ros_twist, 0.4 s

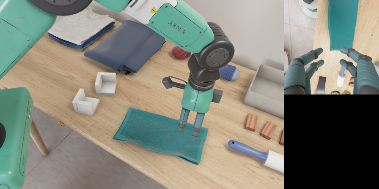R 599 -19 194, 0 0 -100, 52 86 0, 43, tips 18 -29 147, 18 29 146, -18 29 147, -18 -29 147. Camera 381 -385 736, 15 67 -73, 98 -21 1

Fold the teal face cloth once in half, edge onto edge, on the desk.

finished: true
